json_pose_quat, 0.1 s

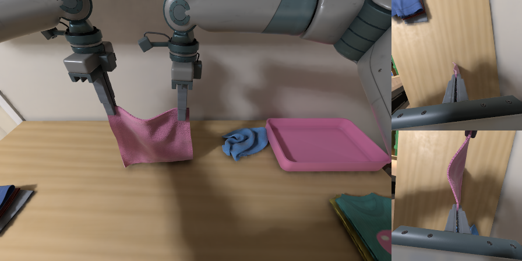R 549 43 1003, -2 7 -100, 100 3 -2, 3. L 548 244 1024, 2 3 -100, 100 -6 1, 3. Base. Head 0 42. Camera 139 2 1314, 74 0 -67, 0 -100 0
{"right": {"position": [0.549, 0.043, 1.003], "rotation": [0.031, -0.697, -0.717, -0.019], "gripper": 0.003}, "left": {"position": [0.548, 0.244, 1.024], "rotation": [0.005, -0.727, -0.686, -0.016], "gripper": 0.003}, "base": [0.000, 0.000, 0.000], "head": [0.001, 0.733]}

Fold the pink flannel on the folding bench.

{"right": {"rotation": [0.030, -0.697, -0.716, -0.019], "gripper": 0.000}, "left": {"rotation": [0.006, -0.727, -0.686, -0.016], "gripper": 0.001}}
